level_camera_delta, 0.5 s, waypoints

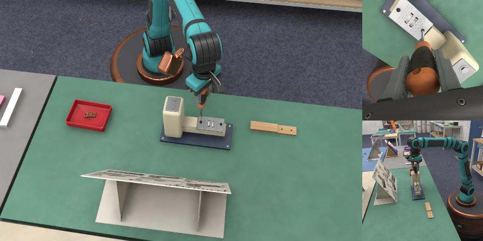R 50 1056 793, 0 100 1, -70 0 -71, 33. Camera 1295, -2 83 55, 100 2 0

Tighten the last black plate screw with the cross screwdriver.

R500486503499501499469
